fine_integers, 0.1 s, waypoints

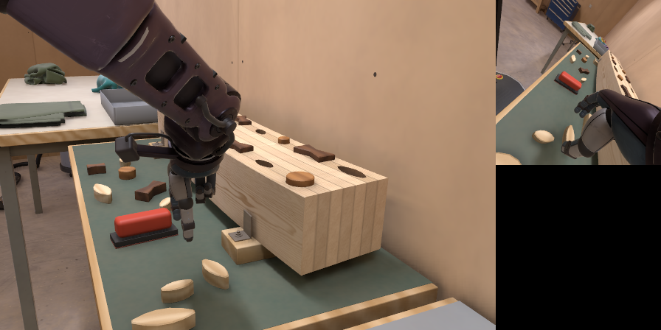R 356 -177 870, 1 0 -100, 15 99 0, 49, tips 12 8 104, 20 70 106, 5 70 106, -8 34 55, -18 32 50. Base. Camera 215 -708 1126, 38 87 -31, 92 -39 1
35574,-17697,87027,2419,31209,48,4932,1217,828,10440,1960,7008,10558,527,7032,10552,-801,3416,5510,-1813,3245,4969,0,0,0

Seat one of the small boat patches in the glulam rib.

34716,-17991,85084,837,31289,57,4939,1223,794,10434,1962,7002,10561,467,7106,10508,-803,3414,5420,-1753,3233,4870,-6,19,0
